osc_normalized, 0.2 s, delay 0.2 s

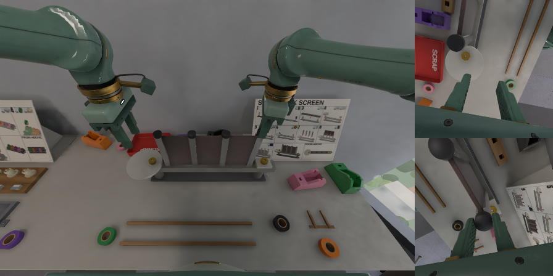R 457 -173 294, 0 0 -100, 97 -26 0, 27. L 400 204 326, -1 0 -100, -100 -1 1, 42. Base. Head 0 47. Camera 146 0 594, 68 0 -73, 0 -100 0

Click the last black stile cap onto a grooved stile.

[0.003, 0.000, -0.023, 0.000, 0.000, 0.000, 0.70, 0.000, 0.000, 0.000, 0.000, 0.000, 0.000, 0.24, 0.000, 0.000, 0.000, 0.000, 0.000]
